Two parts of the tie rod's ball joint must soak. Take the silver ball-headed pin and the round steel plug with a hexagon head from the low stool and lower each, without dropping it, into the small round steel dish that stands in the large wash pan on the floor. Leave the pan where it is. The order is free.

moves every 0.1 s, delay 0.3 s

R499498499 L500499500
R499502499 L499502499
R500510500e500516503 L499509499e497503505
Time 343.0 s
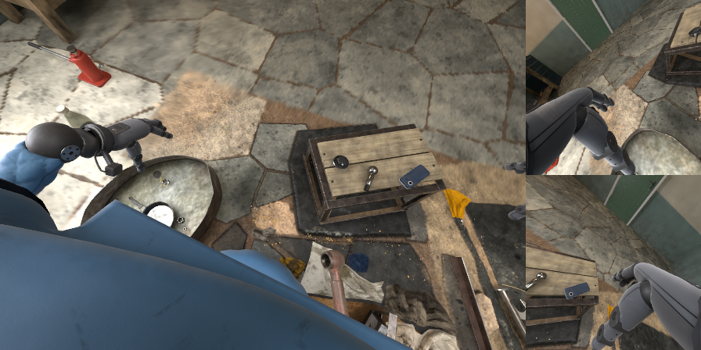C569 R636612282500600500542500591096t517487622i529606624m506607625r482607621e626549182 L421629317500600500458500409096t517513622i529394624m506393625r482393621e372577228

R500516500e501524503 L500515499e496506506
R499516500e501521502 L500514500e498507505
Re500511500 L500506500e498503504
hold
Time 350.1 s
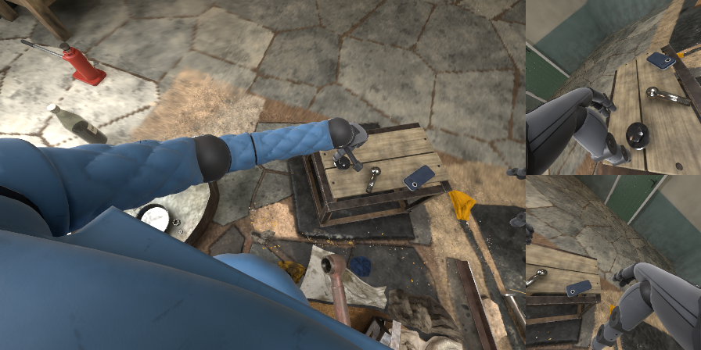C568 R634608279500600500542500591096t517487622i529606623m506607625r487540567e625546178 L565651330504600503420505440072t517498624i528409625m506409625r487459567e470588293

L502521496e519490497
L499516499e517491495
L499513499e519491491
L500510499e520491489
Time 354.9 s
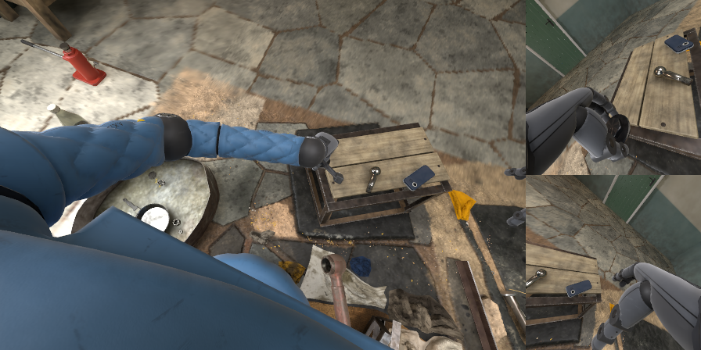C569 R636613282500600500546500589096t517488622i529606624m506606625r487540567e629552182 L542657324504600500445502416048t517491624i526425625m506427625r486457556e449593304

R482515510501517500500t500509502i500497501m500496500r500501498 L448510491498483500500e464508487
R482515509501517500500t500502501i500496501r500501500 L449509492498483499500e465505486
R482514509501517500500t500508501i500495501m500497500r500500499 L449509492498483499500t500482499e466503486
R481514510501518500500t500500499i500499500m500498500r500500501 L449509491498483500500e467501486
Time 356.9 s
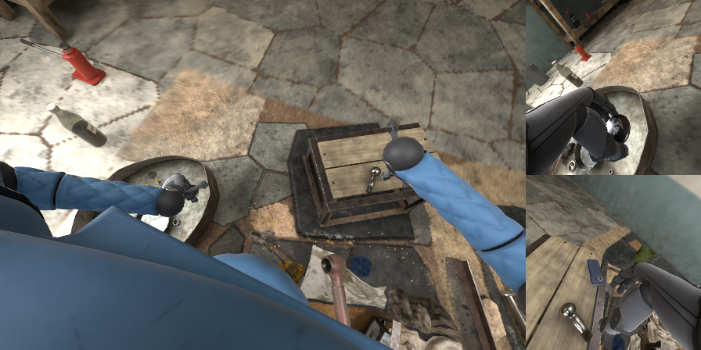C569 R599649305503600507598499478053t517514624i527585625m506583624r487540565e603584237 L431680302514599497567488427048t516490624i526425625m506427625r486457556e381582276

R493505504501508500500t500502500m500498500e487499513 L452509489499484499500
R496501501t500499500i500499500m500500501 L455512490499485500500
Rt500499500 L459514492499486500500
Ri500499500m500501500 L465518493499488500500e498505485
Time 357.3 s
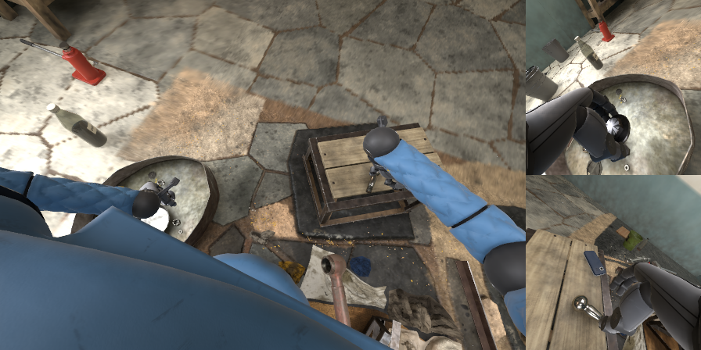C569 R594654308504600508592500460053t517512624i527583625m506582624r487540566e596584245 L409685297516599498584485447048t516490624i526425625m506427625r486457556e375575274

L470522494499490500500e502512479
L476524495499492500500e506517478
L482523497499494500500e510520478
L487525497499496500500e514522481
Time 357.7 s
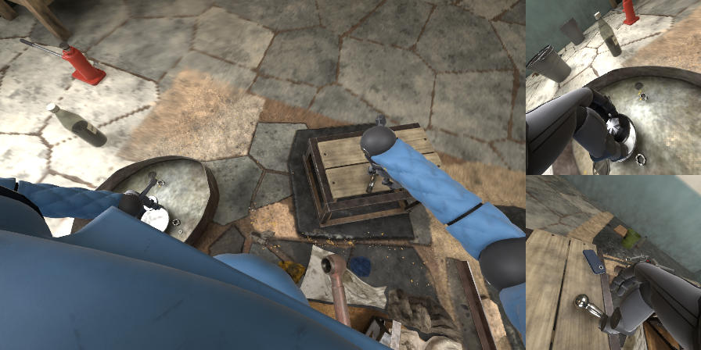C569 R593654308504600508592499460054t517512624i527582625m506582625r487540566e596584245 L393694294517599500592484464048t516490624i526425625m506427625r486457556e374577268

L489526498500497500500e518523489
L492529498500497501500e522525495
R500499500 L495529499e525526498
L499525500501499500500e524522500
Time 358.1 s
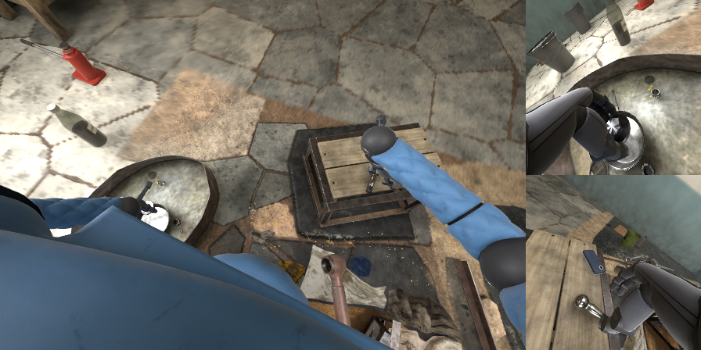C569 R593654309504600508592500460054t517512624i527582625m506582625r487540566e595584245 L387707293518598500594483471048t516490624i526425625m506427625r486457556e380586260

L500518500
L500509499
hold
L500497501
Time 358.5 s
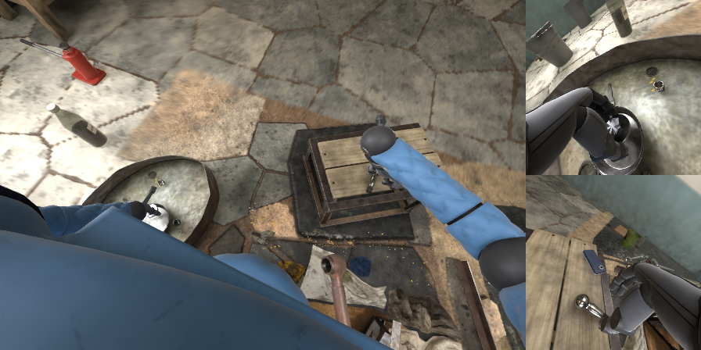C569 R593654309504600508592500460054t517512624i527582625m506582625r487540566e595584245 L385718293518598500595483473048t516490624i526425625m506427625r486457556e389595260

hold
hold
hold
hold
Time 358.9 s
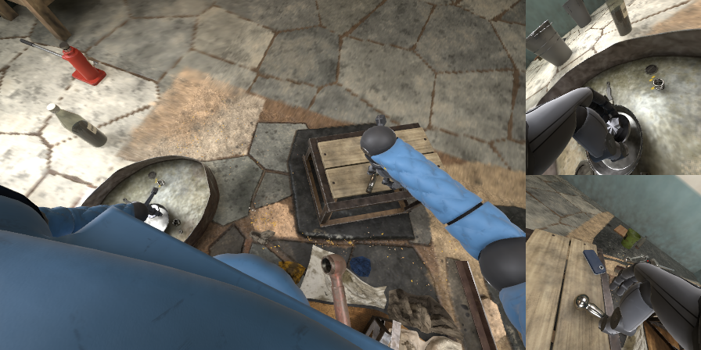C569 R593654309504600508592500460054t517512624i527582625m506582625r487540566e595584245 L385719293518598501595483473048t516490624i526425625m506427625r486457556e390596260

hold
R500497498
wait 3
R502503504e496496508 L499505499
R504509509500501500500e493492514 L499513498500499500500
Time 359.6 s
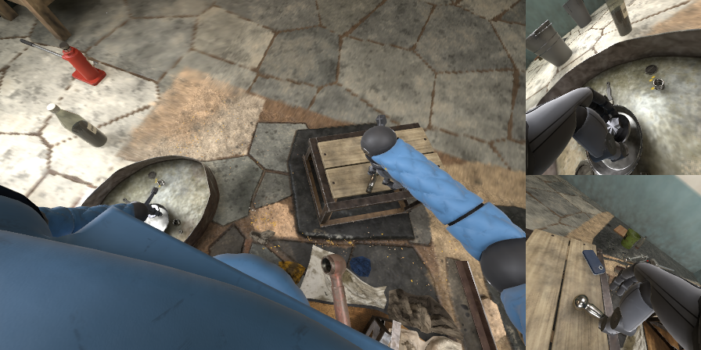C569 R593653308504600508592500460054t517512624i527582625m506582625r487540566e596584245 L385719293518598501595483473048t516490624i526425625m506427625r486457556e390596260

R507514514e488491520 L500517497
R509517518500501500500e482491523 L500516497500499500500
R509517518e476493523 L500513498500499500500
R507516515e473497519 L500510499
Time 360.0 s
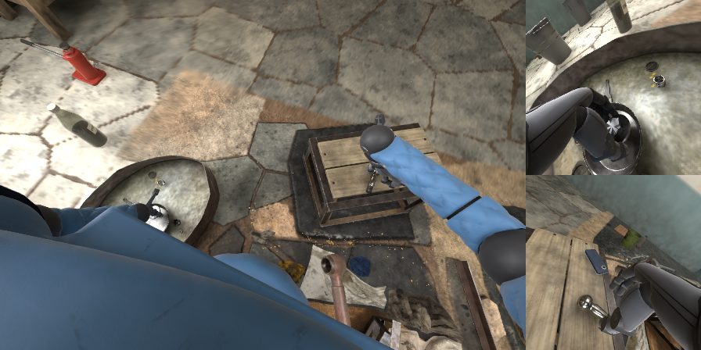C569 R595658312504600508591499459054t517512624i527582625m506582625r487540566e593582250 L385725292518598500595483474048t516490624i526425625m506427625r486457556e397601261

R505514509e475500514 L500509498
R503512504e478500510 L501507498
R501511501501501500500 L501502500
R500510499t500503500i500497500m500497500 L500499500t502487499i500507499m500506498
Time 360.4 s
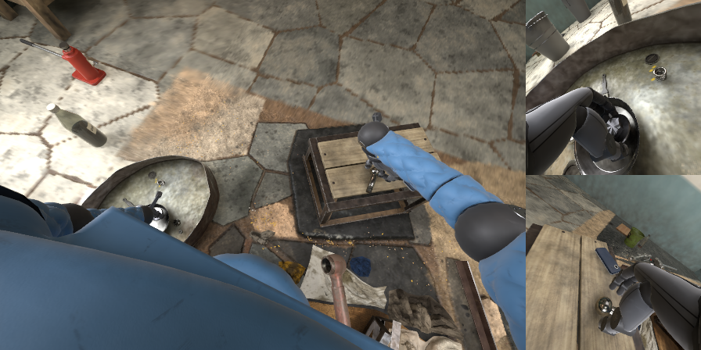C569 R598666319504600507591499458054t517512624i527582625m506582625r487540566e583580258 L385731291518598500595483475048t516490624i526425625m506427625r486457556e408606263

R500506497500500500500t500505500i500495500m500495500 L502498499t501496500i500502500m500502500
Rm500495500 L504497499t500501500i500499500m500499500
R500498498t500504500i500495500m500495500 Lt499501500i500499500m500499500
Rt500504500i499495500m500495500 Lt499502500i500499500m500498500
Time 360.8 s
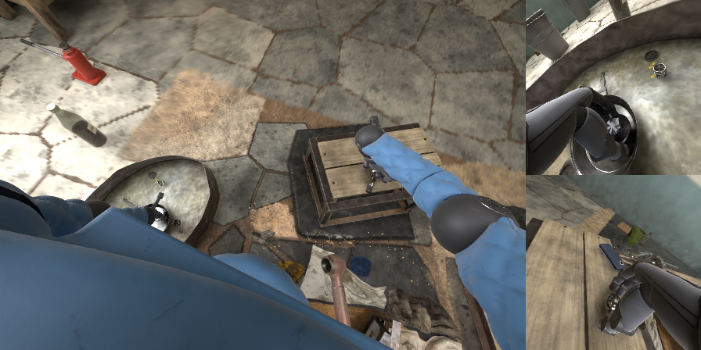C569 R599671319504600508591500458050t517514624i527580625m506580625r487540566e577581260 L385732291518598501595483475049t517491624i526424625m506426625r486457556e414608264

Rt500504500i499494500m500495500 Lt500503500i500498500m500498500
Rt500504500i499494500m500495500 L501497499t500506500i501493500m500493500r500501502
Rt500504500i499494500m500495500 L501492499t501507500i501491500m500490500r500501505
Rt500504500i499494500m500495500 L501485500i501494500r500501505
